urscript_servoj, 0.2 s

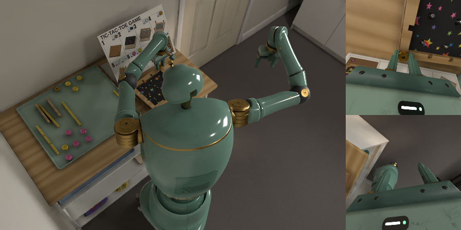R joints 82 88 -39 103 -153 158 -43, 405 -510 204, 0 0 -100, -17 -99 0, 75. L joints 91 -3 -62 55 108 -130 -55, 619 -5 56, 0 -1 -100, -47 89 -1, 25. Torso joints 194. Base. Camera -499 257 1386, 50 -17 -85, -23 -97 5
servoj([1.4239, 1.5392, -0.6795, 1.8038, -2.6694, 2.7589, -0.7482]) # right
rq_move(81) # right
servoj([1.5932, -0.0506, -1.0832, 0.9567, 1.8924, -2.2643, -0.9553]) # left
rq_move(196) # left
set_torso([0.194])
set_base([0.000, 0.000, 0.0000])

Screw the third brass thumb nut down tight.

servoj([1.5752, -0.0576, -1.0462, 0.9654, 1.8691, -2.3003, -1.2969]) # left
rq_move(205) # left
set_base([0.000, 0.000, -0.0001])
